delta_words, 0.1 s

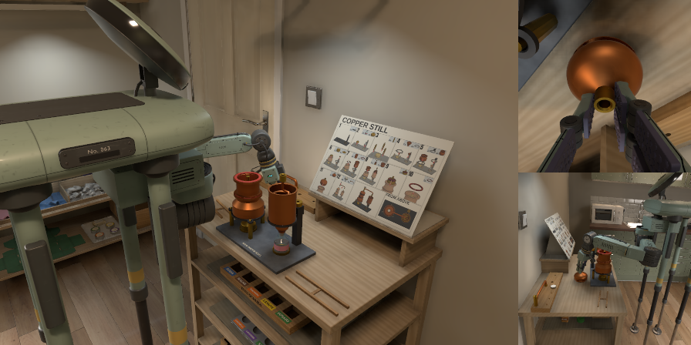R 79 633 1275, 31 95 -4, 12 0 99, 20. Base. Camera 715, 0 38 93, 100 0 0

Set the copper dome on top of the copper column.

R up 4 close 9
